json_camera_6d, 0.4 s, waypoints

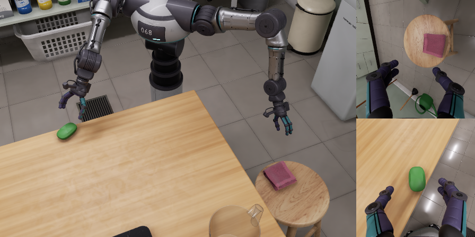R -341 -24 1225, -38 90 20, -82 -43 38, 69, tips 0 -40 96, 8 40 97, -8 40 97. L 386 43 1408, 25 93 28, -34 -19 92, 52, tips 0 32 96, 8 -31 97, -8 -31 97. Camera 1784, 0 -66 -75
{"right": {"position": [-0.341, -0.024, 1.225], "rotation": [-0.427, 0.023, -0.904, -0.819, -0.434, 0.376], "gripper": 0.069, "thumb": [0.000, -0.040, 0.096], "index": [0.008, 0.040, 0.097], "middle": [-0.008, 0.040, 0.097]}, "left": {"position": [0.386, 0.043, 1.408], "rotation": [-0.907, 0.325, -0.269, -0.341, -0.191, 0.920], "gripper": 0.052, "thumb": [0.000, 0.032, 0.096], "index": [0.008, -0.031, 0.097], "middle": [-0.008, -0.031, 0.097]}}

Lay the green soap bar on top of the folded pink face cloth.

{"right": {"position": [-0.360, 0.036, 1.253], "rotation": [-0.428, 0.018, -0.903, -0.816, -0.437, 0.378], "gripper": 0.068, "thumb": [0.000, -0.040, 0.096], "index": [0.008, 0.039, 0.096], "middle": [-0.008, 0.039, 0.096]}, "left": {"position": [0.386, 0.043, 1.408], "rotation": [-0.907, 0.325, -0.269, -0.341, -0.191, 0.920], "gripper": 0.053, "thumb": [0.000, 0.032, 0.096], "index": [0.008, -0.031, 0.097], "middle": [-0.008, -0.031, 0.097]}}
